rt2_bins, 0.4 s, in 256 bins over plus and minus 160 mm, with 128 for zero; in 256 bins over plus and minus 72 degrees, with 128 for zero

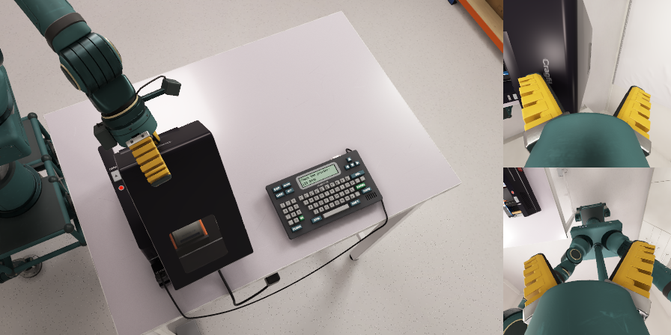R 318 37 558, 0 0 -100, 0 -100 0, 87. L 508 458 344, 56 18 -81, 83 -9 56, 87. Camera 854 435 1050, -35 21 -91, 43 90 5

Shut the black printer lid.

0 128 128 128 128 128 128 1 74 128 73 127 135 129 0
